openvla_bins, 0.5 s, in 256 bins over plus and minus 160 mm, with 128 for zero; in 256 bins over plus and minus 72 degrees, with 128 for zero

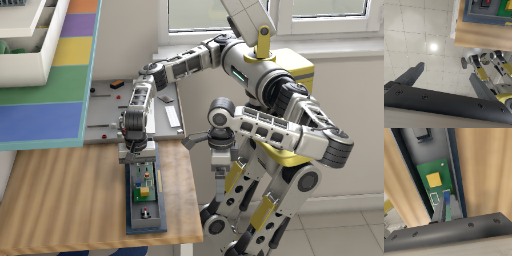R -166 157 1769, 0 86 51, -99 6 -9, 12. L 73 143 1489, 1 86 51, 4 -51 86, 110. Base. Camera 1075, -1 -86 -51

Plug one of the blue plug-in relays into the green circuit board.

127 132 130 128 128 128 0 128 128 128 128 128 128 255 128 128 128
